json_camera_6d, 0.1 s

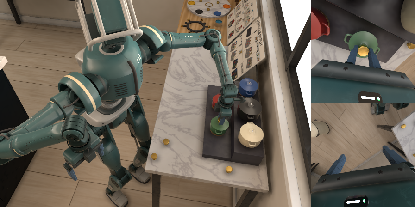R -230 207 930, -1 66 75, 63 -58 52, 110. L 333 83 1396, -1 67 75, -1 75 -67, 31. Base. Camera 1216, 1 -66 -75
{"right": {"position": [-0.230, 0.207, 0.930], "rotation": [-0.778, -0.476, 0.411, 0.628, -0.581, 0.517], "gripper": 0.110}, "left": {"position": [0.333, 0.083, 1.396], "rotation": [1.000, 0.011, -0.001, -0.009, 0.746, -0.666], "gripper": 0.031}, "base": [0.000, 0.000, 0.000]}

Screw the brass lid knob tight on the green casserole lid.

{"right": {"position": [-0.230, 0.207, 0.930], "rotation": [-0.778, -0.476, 0.410, 0.628, -0.581, 0.517], "gripper": 0.110}, "left": {"position": [0.332, 0.087, 1.401], "rotation": [0.999, 0.036, -0.021, -0.041, 0.751, -0.659], "gripper": 0.000}, "base": [0.000, 0.000, 0.000]}
